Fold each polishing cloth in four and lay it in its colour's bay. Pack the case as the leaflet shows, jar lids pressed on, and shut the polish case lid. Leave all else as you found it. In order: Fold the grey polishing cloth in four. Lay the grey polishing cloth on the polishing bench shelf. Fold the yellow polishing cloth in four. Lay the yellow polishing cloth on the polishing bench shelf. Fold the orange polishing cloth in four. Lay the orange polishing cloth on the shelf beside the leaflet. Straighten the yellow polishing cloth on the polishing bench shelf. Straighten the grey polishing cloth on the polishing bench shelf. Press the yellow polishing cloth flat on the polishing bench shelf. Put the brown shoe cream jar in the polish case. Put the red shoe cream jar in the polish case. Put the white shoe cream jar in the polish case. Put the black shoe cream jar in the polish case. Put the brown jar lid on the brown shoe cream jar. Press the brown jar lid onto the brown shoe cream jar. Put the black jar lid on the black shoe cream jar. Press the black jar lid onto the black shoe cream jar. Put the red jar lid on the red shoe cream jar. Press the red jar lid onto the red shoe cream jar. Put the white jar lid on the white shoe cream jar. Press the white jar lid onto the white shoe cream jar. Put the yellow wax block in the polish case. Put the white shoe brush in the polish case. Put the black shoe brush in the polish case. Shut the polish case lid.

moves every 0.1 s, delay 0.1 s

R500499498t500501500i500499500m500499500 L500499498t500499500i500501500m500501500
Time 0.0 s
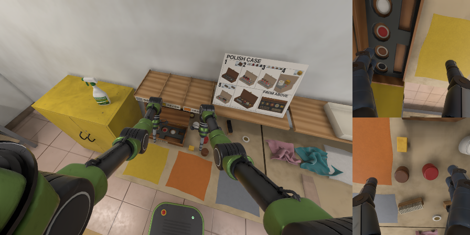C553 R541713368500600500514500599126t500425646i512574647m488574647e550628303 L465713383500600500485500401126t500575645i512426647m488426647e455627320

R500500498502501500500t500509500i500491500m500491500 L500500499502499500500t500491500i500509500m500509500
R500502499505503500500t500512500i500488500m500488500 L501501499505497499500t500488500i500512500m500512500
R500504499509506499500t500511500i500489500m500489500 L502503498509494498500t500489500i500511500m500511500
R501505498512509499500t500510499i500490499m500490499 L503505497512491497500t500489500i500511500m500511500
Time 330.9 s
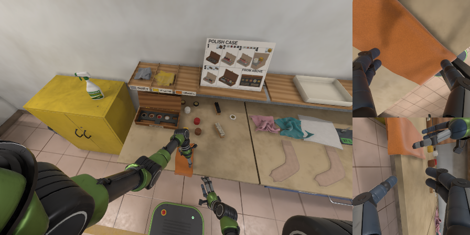C554 R544739303473540587506410544053t500465645i512534647m488534646e554647194 L517744345500600501546500411113t500566646i512436647m488436647e471648293

R497501499501499500500t500496500i500504500m500504500 L498498496503503499500t500496500i500504500m500504500
R495502499501498501500t500493500i500507500m500507500 L495496492507505498500t500488500i500512500m500512500
R493504500501497501500m500506500 L491493488512508498500i500512500m500512500
R491506500501497501500 L488491486515510497500t500489500i500512500m500512500
R490507501502497501500 L487490484517512497500t500489500i500512500m500512500
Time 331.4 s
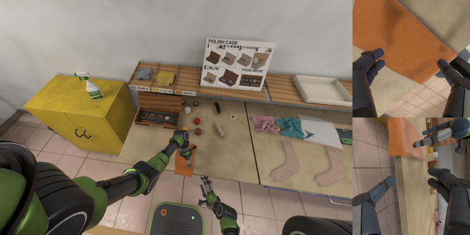C553 R542737298472540587507410543063t500459645i512539647m488539646e552645190 L515741339501600506541505409095t500557646i512445647m488445647e466649283

R490508502502497501500 L486490483518513497500t500488500i500511500m500512500
R491509502501497501500 L487490482518513497500t500497500i500503500m500502500
R491508503501497501500 L487489483518512497500t500489499i500508500m500508500
R492508503501497501500 L486489483518512496500t500499500i500501500m500501500
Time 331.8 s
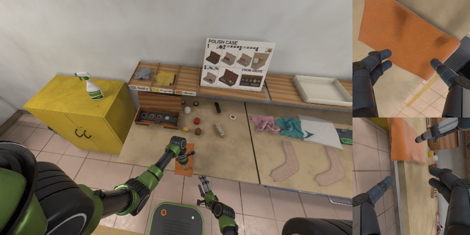C554 R540742304467538587506409542066t500458645i512541647m488541646e558649197 L512740339507597525530522407071t500545646i512456647m488456647e459657271

R492508504 L486490483518512496500t500490499i500508500m500509500
R491509504501498501500 L486491483518513496500t500501500i500501500m500501500
R491508504501498501500 L486492483518513497500i500499500
R490508504501497501500 L487495483518513496500i500498500m500498500
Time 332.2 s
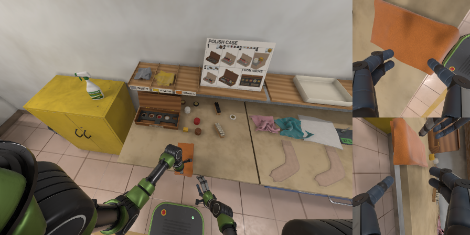C554 R537745305465536586506409541066t500458645i512541647m488541646e560650200 L508737334515589542519539410060t500539645i512461647m488461647e450659256

R491508504 L488499483518513496500
R491508505500498501500 L488504482518513495500
R492509504500498501500 L488507482517513495500m500499500
R492508504500498501500 L489510481517513495500
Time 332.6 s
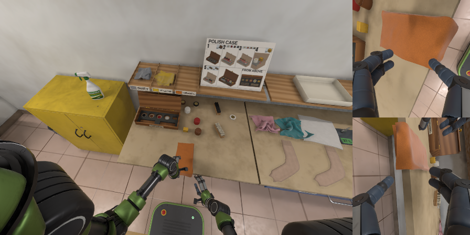C554 R534747307462535586505409540066t500458645i512541647m488541646e562652204 L504736329526579556508556417065t500542645i512459647m488460647e442658244

R492508504501498501500 L489511481517513495500
R492508505501498501500 L490512481517513495500
R492509504 L489512482517513494500
R493509505500498500500 L489512483517513494500
